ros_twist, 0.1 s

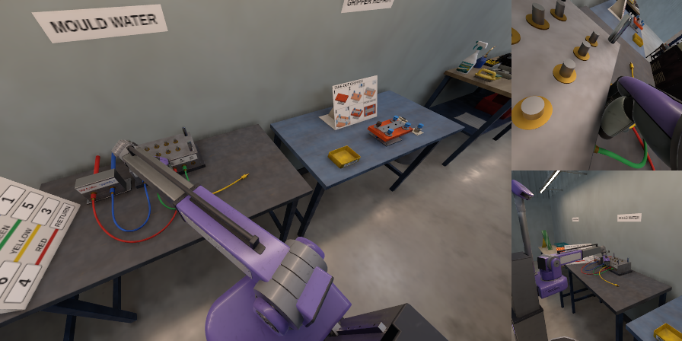R 819 110 67, 7 7 -100, -29 -95 -9, 14, tips 12 32 122, 24 60 122, 3 61 125, -8 29 69, -18 28 71. Base. Camera 18 124 808, 53 -40 -75, -60 -80 0

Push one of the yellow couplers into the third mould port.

twist: {linear: {x: -0.043, y: 0.010, z: 0.002}, angular: {x: 0.00, y: 0.00, z: 0.00}}
gripper: {position: 0.000}
thumb: {thumb_x: 0.000, thumb_y: 0.000, thumb_z: 0.000}
index: {index_x: 0.000, index_y: 0.000, index_z: 0.000}
middle: {middle_x: 0.000, middle_y: 0.000, middle_z: 0.000}
ring: {ring_x: 0.000, ring_y: 0.000, ring_z: 0.000}
little: {little_x: 0.000, little_y: 0.000, little_z: 0.000}
cmd_vel: {linear: {x: 0.000, y: 0.000}, angular: {z: 0.00}}
